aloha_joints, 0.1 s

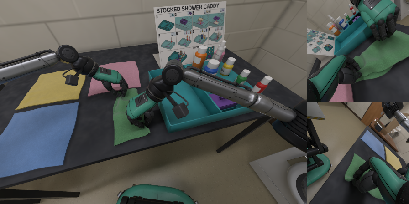R joints 79 26 -72 110 91 -72 -33, 371 78 26, 0 0 -100, -35 94 0, 1, tips 16 30 124, 21 46 124, 7 46 125, -13 47 122, -27 49 110. L joints 94 69 -85 105 109 -57 -41, 509 208 28, 0 0 -100, -35 94 0, 2, tips 16 -49 122, 21 -68 124, 3 -65 125, -13 -65 122, -28 -67 109. Torso joints 170. Base. Head 6 37. Camera 181 9 387, 64 8 -77, 10 -100 -2
[1.636, 1.199, -1.488, 1.839, 1.899, -0.996, -0.710, 0.02, 0.016, -0.049, 0.122, 0.021, -0.068, 0.124, 0.003, -0.065, 0.125, -0.013, -0.065, 0.122, -0.028, -0.067, 0.109, 1.381, 0.453, -1.265, 1.914, 1.596, -1.249, -0.576, 0.01, 0.016, 0.030, 0.124, 0.021, 0.046, 0.124, 0.007, 0.046, 0.125, -0.013, 0.047, 0.122, -0.027, 0.049, 0.110, 0.170, 0.000, 0.000, 0.000, 0.100, 0.651]

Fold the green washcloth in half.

[1.636, 1.199, -1.488, 1.838, 1.899, -0.996, -0.709, 0.41, 0.015, -0.016, 0.124, 0.021, -0.075, 0.125, 0.004, -0.075, 0.125, -0.013, -0.074, 0.122, -0.027, -0.076, 0.109, 1.380, 0.453, -1.265, 1.913, 1.596, -1.249, -0.576, 0.00, 0.018, 0.061, 0.112, 0.019, 0.030, 0.116, 0.004, 0.038, 0.120, -0.013, 0.047, 0.122, -0.027, 0.050, 0.110, 0.170, 0.000, 0.000, 0.000, 0.098, 0.651]
